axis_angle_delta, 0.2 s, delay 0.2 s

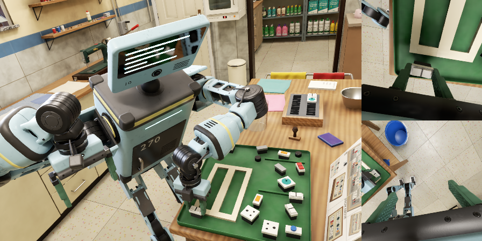R 380 -359 337, 0 0 -100, 0 -100 0, 110. L 400 -84 58, 0 -1 -100, 92 39 0, 44. Base. Camera 947 -443 757, -73 49 -48, 62 77 -16

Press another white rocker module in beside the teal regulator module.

right position: 0.0 0.0 0.0
left position: -0.4 4.6 6.5; rotation: 0.49 0.41 0.77 0.7; gripper: 3.4
base: 0.0 0.0 0.0
